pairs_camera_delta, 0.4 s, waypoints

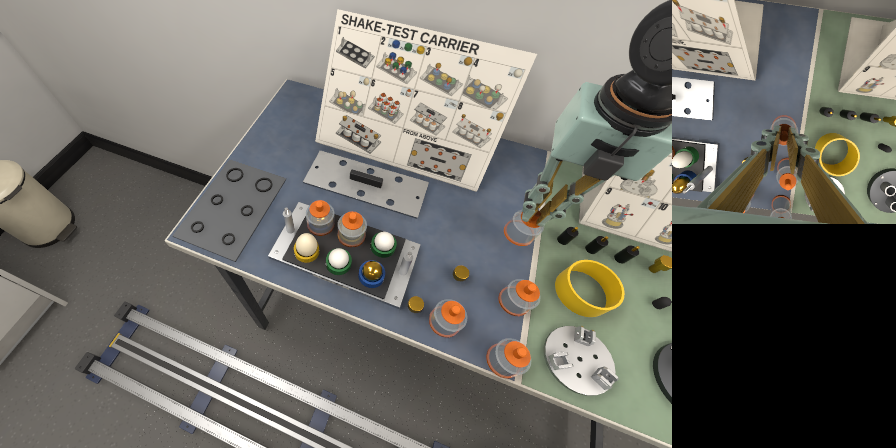R 380 -25 664, 0 51 86, 92 34 -20, 15. Base. Camera 680, 0 -52 -86

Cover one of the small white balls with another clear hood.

position x=-31 y=-32 z=-47 rotation rx=-0.3 ry=+0.1 rz=+0.0 grip=-6 | base forward=+0 left=+0 turn_left=+0.0
